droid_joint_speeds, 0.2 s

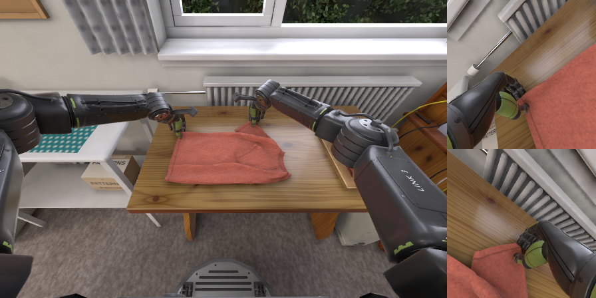R joints 79 17 -86 51 58 -56 43, 697 -131 16, -3 0 -100, 100 -2 -3, 19, tips 15 28 125, 21 64 125, 4 60 125, -12 60 122, -28 63 109. L joints 97 32 -118 80 67 -44 61, 622 176 16, -4 0 -100, -100 6 4, 19, tips 15 -30 125, 21 -67 126, 4 -60 125, -12 -61 122, -28 -61 109. Torso joints 286. Base. Head 0 49. Camera 101 0 512, 66 0 -75, 0 -100 0

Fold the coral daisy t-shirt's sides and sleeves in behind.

[0.00, 0.00, 0.00, 0.00, 0.00, 0.00, 0.00, 0.91, 0.000, 0.015, -0.004, 0.000, -0.013, 0.000, 0.000, -0.016, 0.000, 0.000, -0.016, 0.000, 0.000, -0.019, 0.000, -0.02, 0.02, 0.03, 0.05, -0.05, -0.03, 0.03, 0.91, 0.000, -0.014, 0.000, 0.000, 0.014, 0.001, 0.000, 0.016, 0.000, 0.000, 0.019, 0.000, -0.001, 0.016, 0.000, 0.001, 0.000, 0.000, 0.00, 0.00, 0.00]
